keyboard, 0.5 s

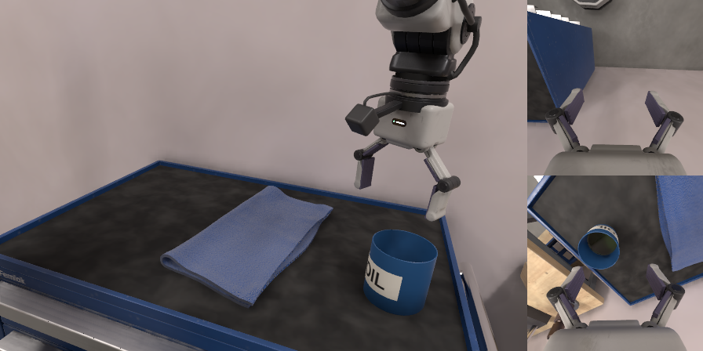R 185 193 432, 1 100 2, -60 -1 80, 96. L -610 122 660, 0 100 0, -94 0 34, 96. Camera 321, 2 36 93, 100 -5 0

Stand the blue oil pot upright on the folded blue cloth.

R> d6 f27 s23
